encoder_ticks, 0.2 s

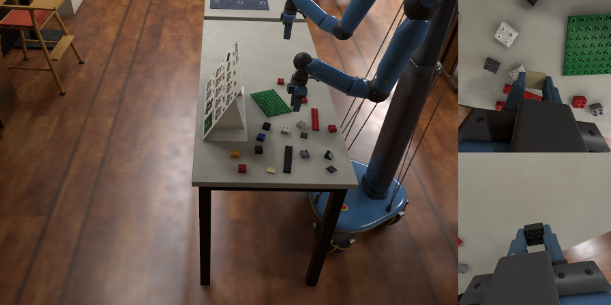R joints 42 12 100 0 -112 -21, 393 -496 131, 0 0 -100, -36 -93 0, 30. L joints -20 2 105 0 -108 27, 422 94 89, 0 1 -100, 14 -99 -1, 31. Torso joints 749. Base. Camera 777 1619 1203, -4 -74 -67, -100 2 4
2523,2186,3191,2046,769,1809,30,1824,2072,3248,2045,822,2361,31,749,0,0,2048

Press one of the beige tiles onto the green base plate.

2523,2186,3191,2046,769,1809,0,1781,2139,3159,2048,848,2455,0,749,0,0,2048
